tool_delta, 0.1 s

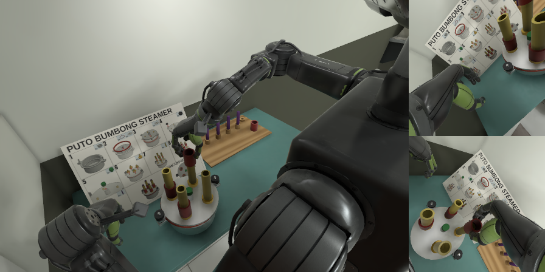R -70 420 452, 0 100 -1, -93 0 37, 30, tips 15 24 124, 23 69 126, 6 69 125, -10 43 56, -22 42 51. L -246 498 260, 0 100 0, 35 0 -94, 41, tips 15 -19 124, 23 -75 125, 6 -75 125, -10 -40 66, -22 -39 60. Base. Camera 1470, -4 62 78, 100 6 0

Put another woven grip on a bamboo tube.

R500500505500500500485t501509498i499494499m500496499r500500500l501499500 L500500500500500500501t500500500i500501500m500500500r500500500l500501500 B500500500
